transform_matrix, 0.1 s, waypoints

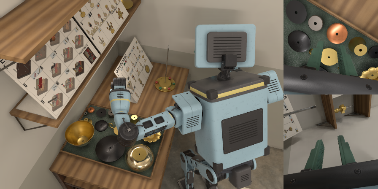R 476 -34 341, 62 70 34, -23 -25 94, 29. L 343 549 161, 14 6 -99, -35 -93 -11, 29. Base. Camera -591 700 1274, 64 -21 -74, -32 -95 -1
right matrix: -0.748 -0.226 0.624 0.476 0.663 -0.254 0.704 -0.034 -0.001 0.940 0.340 0.341; gripper: 0.029
left matrix: 0.927 -0.348 0.142 0.343 -0.359 -0.931 0.060 0.549 0.112 -0.107 -0.988 0.161; gripper: 0.029
base: 0.000 0.000 0.000

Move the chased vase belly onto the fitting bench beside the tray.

right matrix: -0.748 -0.226 0.624 0.477 0.664 -0.254 0.704 -0.034 0.000 0.940 0.340 0.341
left matrix: 0.989 -0.126 0.078 0.307 -0.138 -0.974 0.180 0.630 0.054 -0.189 -0.981 0.160; gripper: 0.034
base: 0.000 0.000 -0.001
